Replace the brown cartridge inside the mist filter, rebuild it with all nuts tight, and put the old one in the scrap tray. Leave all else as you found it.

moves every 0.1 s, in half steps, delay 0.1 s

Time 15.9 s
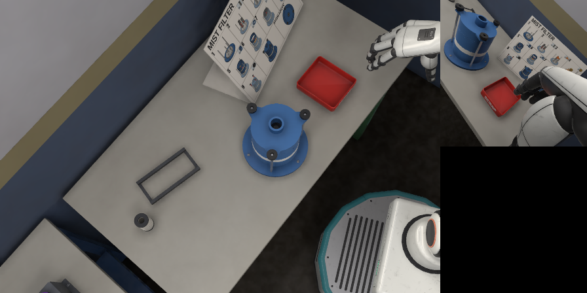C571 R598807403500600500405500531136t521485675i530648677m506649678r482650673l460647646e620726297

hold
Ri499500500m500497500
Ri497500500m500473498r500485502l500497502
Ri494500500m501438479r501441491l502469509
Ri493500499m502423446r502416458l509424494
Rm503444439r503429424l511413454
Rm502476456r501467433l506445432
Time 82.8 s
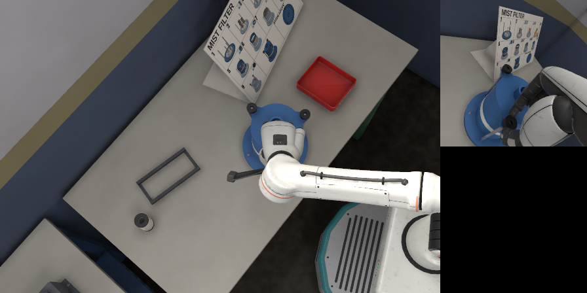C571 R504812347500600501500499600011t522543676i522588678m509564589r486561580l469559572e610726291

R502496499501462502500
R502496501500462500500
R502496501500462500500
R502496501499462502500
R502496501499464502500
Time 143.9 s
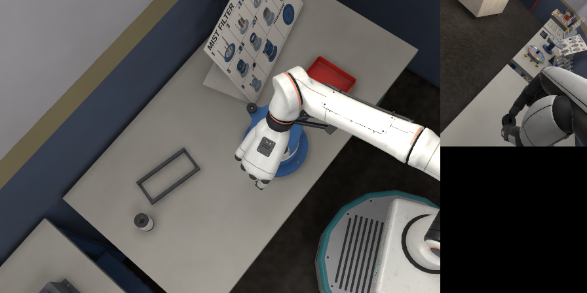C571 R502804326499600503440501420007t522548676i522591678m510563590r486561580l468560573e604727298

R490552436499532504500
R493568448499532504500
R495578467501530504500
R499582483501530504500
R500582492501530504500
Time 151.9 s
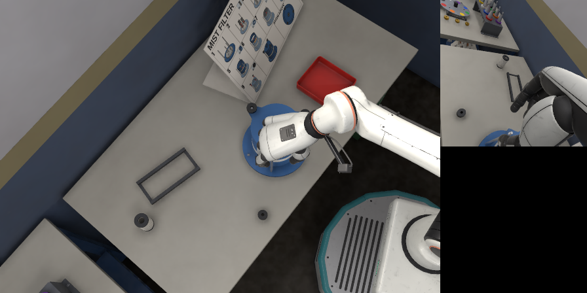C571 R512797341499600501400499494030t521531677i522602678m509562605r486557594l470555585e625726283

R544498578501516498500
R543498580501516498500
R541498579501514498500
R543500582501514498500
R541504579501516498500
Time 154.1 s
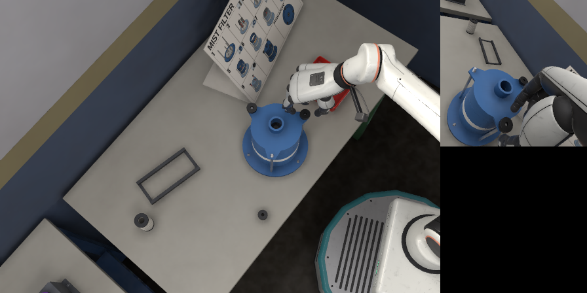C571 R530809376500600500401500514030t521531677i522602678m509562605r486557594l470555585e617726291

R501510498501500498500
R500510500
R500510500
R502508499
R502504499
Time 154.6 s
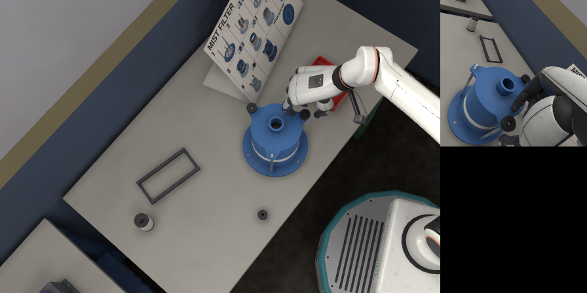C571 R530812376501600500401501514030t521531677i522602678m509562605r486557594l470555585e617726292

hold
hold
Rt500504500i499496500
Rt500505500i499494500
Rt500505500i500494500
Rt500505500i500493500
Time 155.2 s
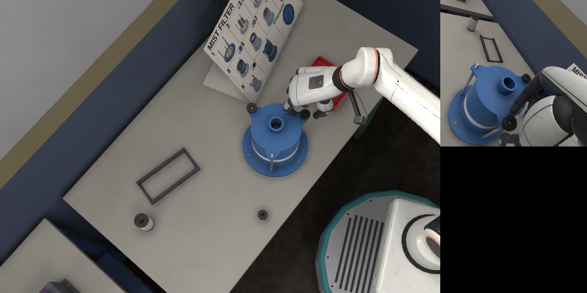C571 R530812376501600500401500514023t521536677i521598678m509562605r486557594l470555585e617726292

Rt500504500i500493500
Rt500504500i500493500
Rt500504500i501493500
Rt500505500i501493500
Rt500505500i501493500
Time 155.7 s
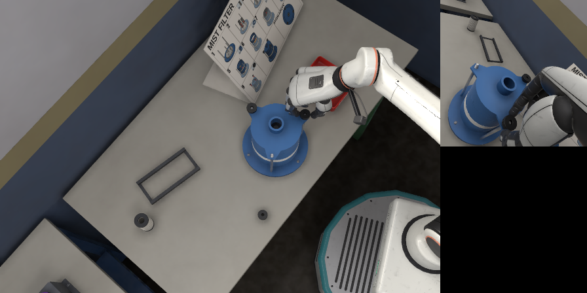C571 R530812376500600500401500514013t521542677i522590679m509562605r486557594l470555585e617726292

R500500500t500500499i501496499
Rt500504499i501493498m500500499r500500499l500500499
Rt500508498i501490497m500500496r500501496l500501497
Rt501511497i502488496m500499495r500500496l501500496
R502498499m500500495r500500496l501501496
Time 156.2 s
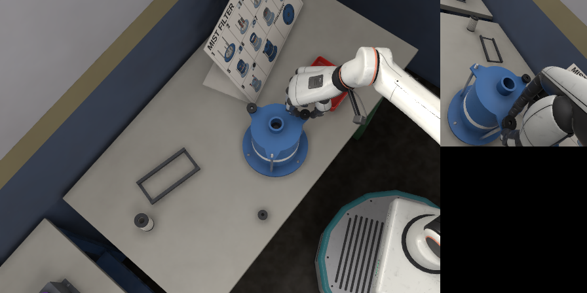C571 R530812376501600500401501514011t521542677i522587679m509562602r486558590l470556582e617726292

Rm500500495r500500496l501501496
Rm500500496r500501496l500501496
R501498498i501488497m500500496r500501496
Rm500500496r500501496l500501497
hold
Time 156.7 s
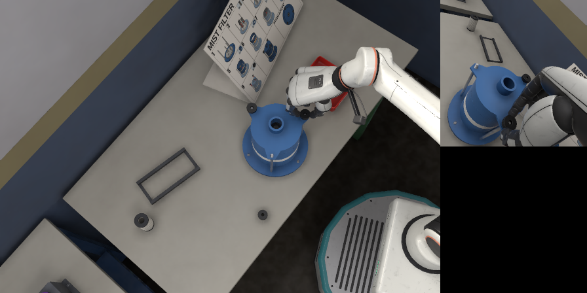C571 R530812376501600500401501514011t521542676i522587679m509562596r486558584l471557576e617726292

Rm500500496r500501496l500501497
Rm500500496
Rt501510498m500501496r500501497l499501498
hold
Rm500501498r499502498l499501499
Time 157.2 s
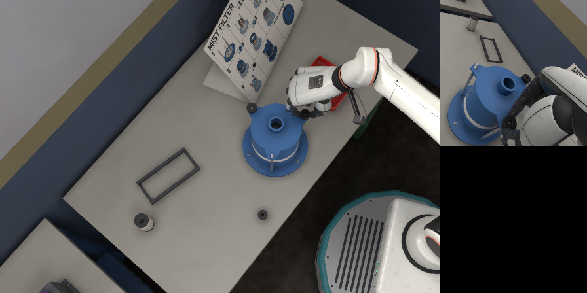C571 R530812376501600500401501514012t521542676i522587679m509563590r486560580l469559573e617726292

hold
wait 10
R500498500500496500500
R500498500500486500500
R502498501500476500500
R502498499500470500500
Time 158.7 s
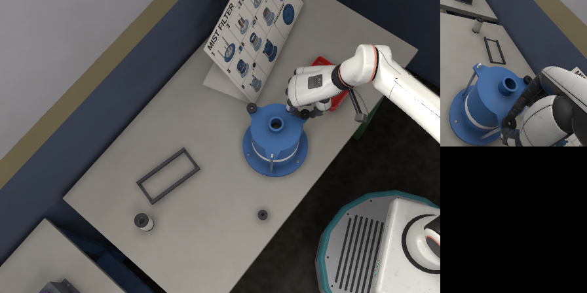C571 R530812376501600501400500504010t522544676i522586678m509564589r485561579l469559572e615726294

R502498499500470500500
R500500500498470499500
R500500500498470499500
R500500500498470499500
R500498500498470499500
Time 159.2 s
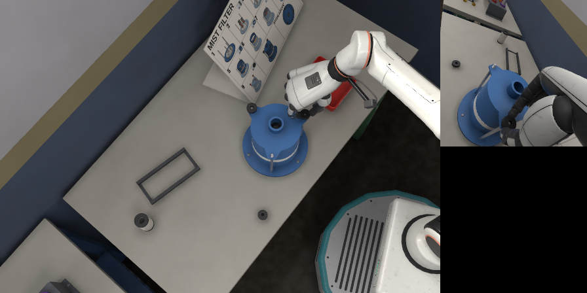C571 R530812376500600501403500475010t523543676i522585678m509564589r485561579l469559572e611727302

R502498501498470499500
R502500501498470499500
R500500500498470499500
R500500500500470500500t498509498
R502500501500470500500
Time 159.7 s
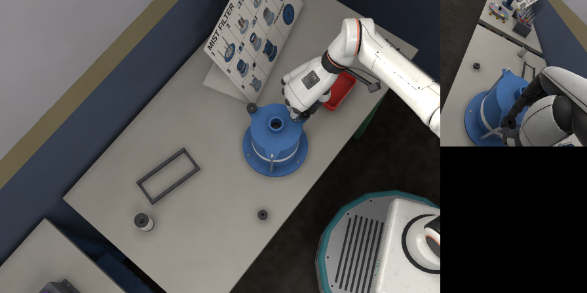C571 R530812376500600501415500448010t523543676i522585678m509564589r485561579l469559572e606729310

R502498501499470498500
R500500500499470498500
R500500500498470499500
R500500500498470499500
R500500500501474498500
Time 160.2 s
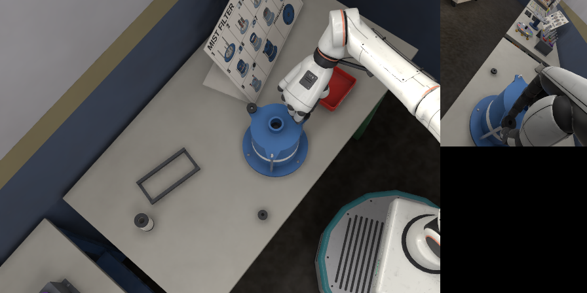C571 R530812376499600500433500426010t522544676i522586678m509564589r485561579l469559572e601732317

R500500500501484498500
hold
hold
R501498498500500500500t499506498i501492498
Rt500502500i501498500
Rt500499500i500501500
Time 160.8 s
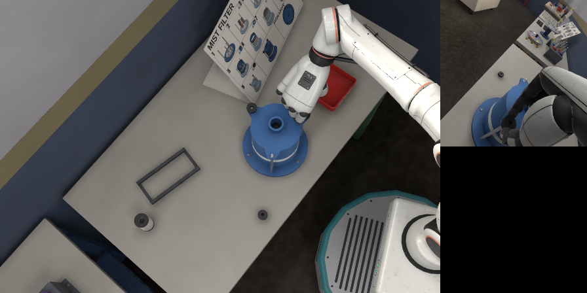C571 R530812376500600500439500421012t523542677i522587679m509564589r485561579l469559572e600733319

Rt500499500i500502500
Rt500498500
Rt500498500i500502500
Rt500496500i499504500
Rt500498500i499505500m500499503r500499502l500499502
Rt499500500m500499508
Rm500497510r501497509l501497507
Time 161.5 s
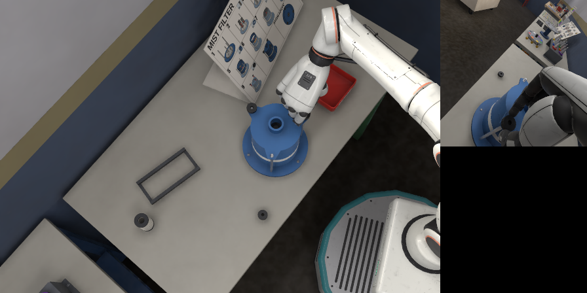C571 R530812376500600500439500421018t522538677i521592679m509563591r485560580l469559573e600733319

Rm500497507r501498508l501499506
Rm500498506r500499508l501499507
Rm500500503r500499507l500499506
Rm500500503
Rm499501503
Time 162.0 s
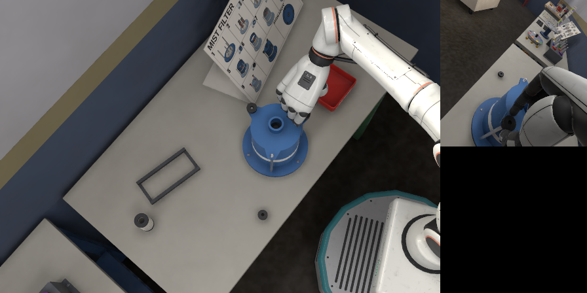C571 R530812376500600500439500421016t522539677i521593679m509560601r486557592l470556583e600733319

hold
hold
Rm500502502
hold
Rm500501501
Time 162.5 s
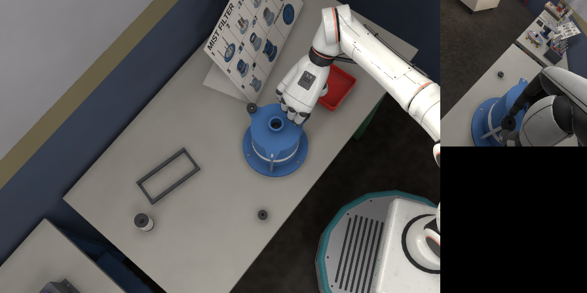C571 R530812376500600500439500421017t522539677i521593679m509562605r486557593l470555584e600733319

hold
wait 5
R502498499500504500500
R502498499500518500500
R502498499500532500500
R502498499502538501500
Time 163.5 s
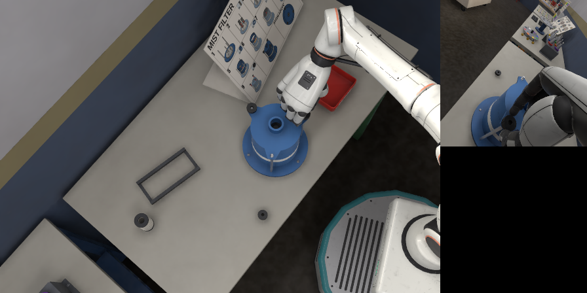C571 R530812376501600500429500430017t521540677i521593679m509562605r486557593l470555584e602732316

R502498499502540501500
R502498499501540502500
R501498498501540502500i500499499
R501498498504540501500
R502498499504538501500
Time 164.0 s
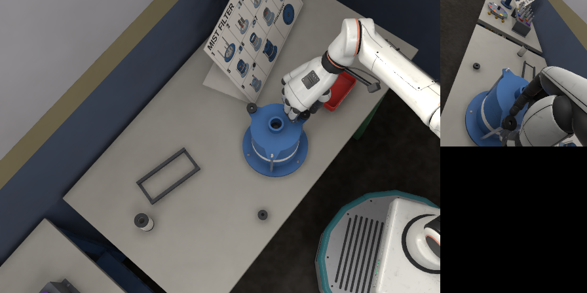C571 R530812375501600500408501461016t521540677i521592678m509562605r486557593l470555584e608728306

R502496499501538502500
R501498498501540502500
R501498498502540501500
R501498498502538501500
R501496498504538501500
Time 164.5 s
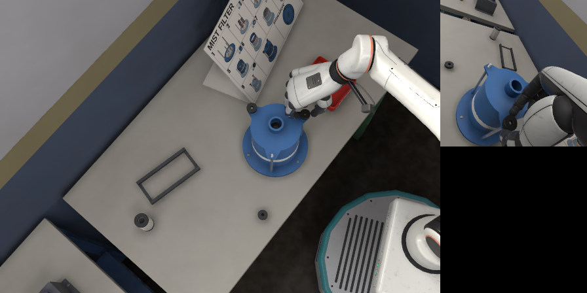C571 R530812375501600499400501498016t521540677i522592678m509562605r486557593l470555584e614726296

R501498498504540501500
R501498498502542501500
R501498498502546501500
R501498498502546501500
R501498498502544501500
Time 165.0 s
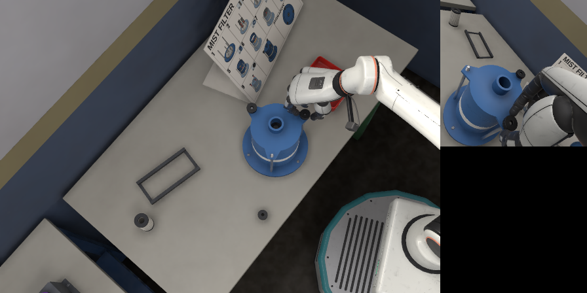C571 R529812375501600499408501538016t521540677i522592678m509562605r486557593l470555584e620726286

R500498500502536499500
R501496498502530499500
R500498500502526501500
R500498500502526501500
R501500498502526499500
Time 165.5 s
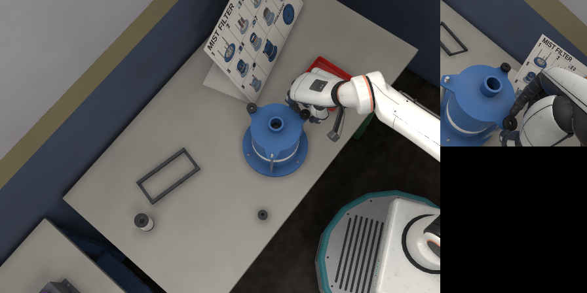C571 R529812375500600500423501564016t521540677i522592678m509562605r486557593l470555584e624726282

R501498498502526499500
R500498500501526498500
R502498501500526500500
R500500500500524500500
R500500500502524499500
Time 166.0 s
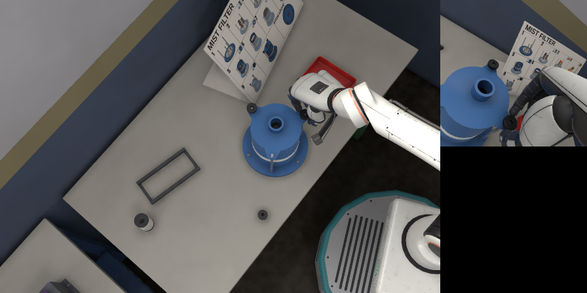C571 R529812375500600500442501581016t521540677i521592678m509562605r486557593l470555584e625726282

R500500500502524499500
R500500500500524500500
R500500500500524500500
R500500500501526498500
R500498500501532498500
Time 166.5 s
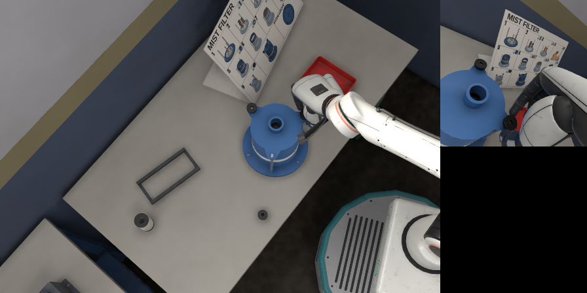C571 R529812376501600500463500593016t521540677i521592678m509562605r486557593l470555584e625726283

R500498500501538498500
R500500500501542498500
R500500500498542499500
R500502500498538499500
R501502498499538498500
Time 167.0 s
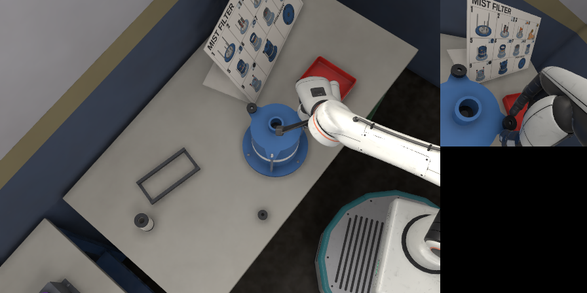C571 R529812376500600500500500600016t521540677i522592678m509562605r486557593l470555584e620726288

R501500498499538498500
R500500500501536498500
R500502500501536498500
R501502498499538498500
R501500498499538498500
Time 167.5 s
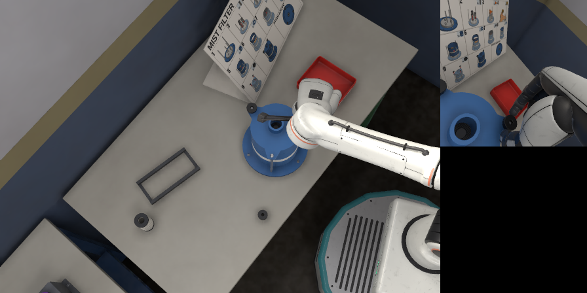C571 R529812376500600500536500593016t521540677i521592678m509562605r486557593l470555584e610726293

R501500498498538499500
R501500498498536499500
R500502500499530498500i500501501
R500502500499516498500
hold
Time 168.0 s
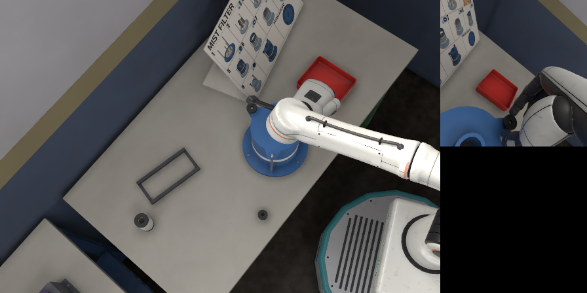C571 R529812376501600500561499579017t521540677i522593678m509562605r486557593l470555584e602728298

hold
hold
hold
R502498499
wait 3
Rt500505500i500493500
hold
Rt500505500i500496499
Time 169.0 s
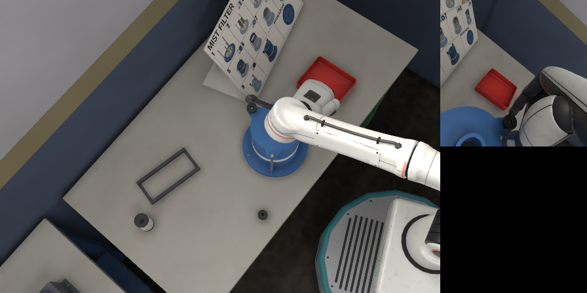C571 R529812376501600500561499579012t522543677i521591679m509562605r486557593l470555584e602728298

Rt500505500i500498499
Rt500503499i501492498
Rt501506498i502488498m500500496r500501497l501501497
Rt500509497i502484496r500500496l501501496
Rm500500495r500500496
Ri502486496m500500495r500500496l501501496
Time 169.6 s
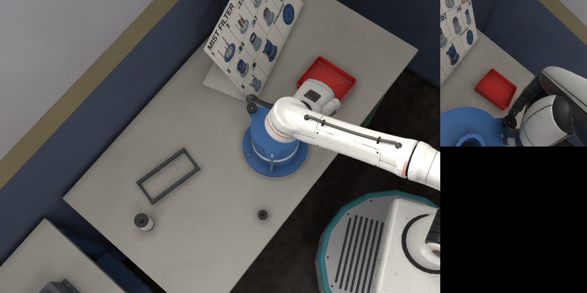C571 R529812377501600500561499579010t521544677i522589679m509562601r486557590l470556581e602728298

Rr500500496
R502500499m500500496r500501496l500501497
Rm500500496r500501496l500500497
hold
R500498500m500500496r500501496l500501497
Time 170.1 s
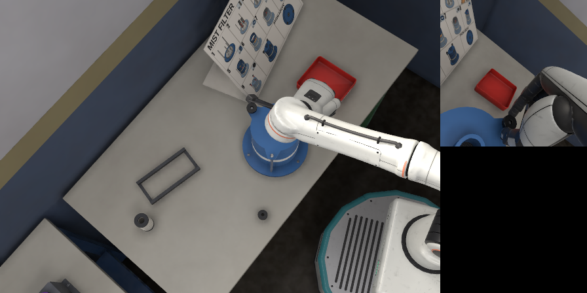C571 R529812377501600500561499579010t521544677i522588679m509563595r486558584l470557576e602728298

Rm500500496r500501496l500501497
hold
Rm500501497r499502498l499501498
hold
hold
hold
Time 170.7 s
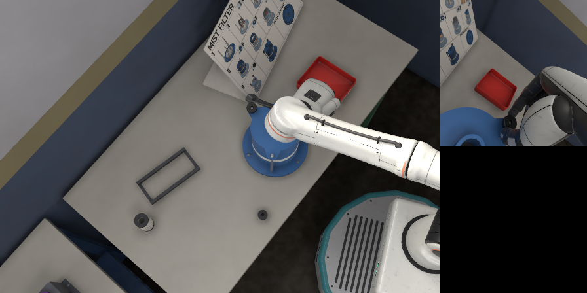C571 R529812377501600500561500579011t521544677i522588679m509564590r485561580l469559572e602728298

hold
hold
hold
R502500499
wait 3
R500498500500488500500
R500498500500472500500
R502498499499462502500
R502498499499462502500
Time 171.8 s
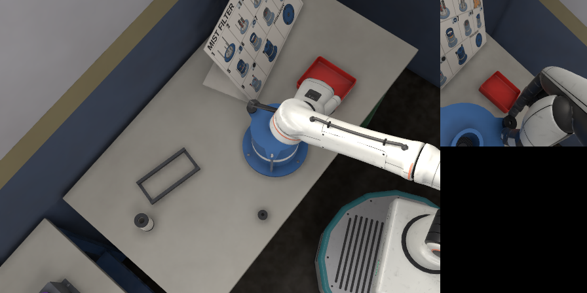C571 R529812377501600499546500589011t521544677i522588679m509564590r485561580l469559572e607727295

R502498499499462502500
R502498501500462500500
R502498501502462501500
R500498500501464502500
R501498498499462502500
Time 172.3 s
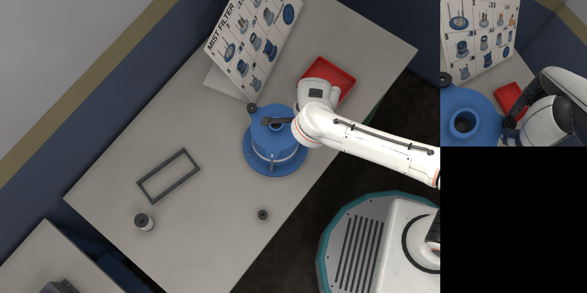C571 R529812376502600500512500599011t521543677i522588679m509564590r485561580l469559572e616726290

R502496499499462502500
R502496499501462502500
R502498501501462502500
R502496501499464502500
R502496501499470502500
